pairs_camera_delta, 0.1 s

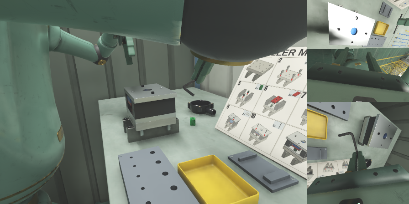R 112 -62 458, -23 70 67, -69 -60 40, 5. L -76 -149 611, 19 97 -17, 23 -22 -95, 54. Base. Camera 287, -7 -96 -27

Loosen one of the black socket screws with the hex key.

R: position x=-11 y=-16 z=+4 rotation rx=+2.3 ry=+5.1 rz=+5.1 grip=-4 | L: position x=+14 y=+1 z=-24 rotation rx=-3.2 ry=+0.6 rz=-1.4 grip=-2 | base forward=+0 left=+0 turn_left=+0.0
